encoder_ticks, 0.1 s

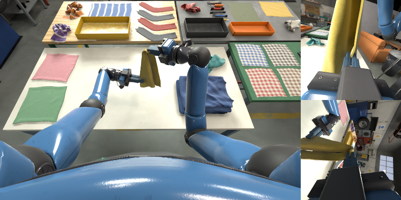R joints -8 18 126 39 -84 -123, 575 -6 1241, 59 71 -38, 10 40 91, 3. L joints 6 36 38 84 -105 -107, 575 49 1020, -18 -98 -3, -98 18 0, 6. Torso joints 759. Base. Head 0 62. Camera 95 0 1666, 47 0 -88, 0 -100 0
1957,2255,3478,2488,1090,644,3,2112,2459,2476,2998,853,827,6,759,0,0,2048,2048,2751

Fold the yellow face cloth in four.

1944,2251,3491,2460,1082,667,0,2126,2409,2599,2984,861,888,0,759,0,0,2048,2048,2751
